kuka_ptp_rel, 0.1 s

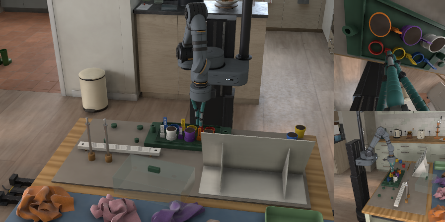R joints 43 -64 25 138 -4 20 -44, 412 -13 84, 0 0 -100, 87 -50 0, 6. Torso joints 830. Base. Camera 2207 186 1141, -86 -17 -48, -19 98 -2

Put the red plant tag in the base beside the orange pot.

PTP_REL {A1 1.89, A2 -2.19, A3 0.82, A4 -1.15, A5 -0.05, A6 0.39, A7 0.16}
GRIP(6.0)
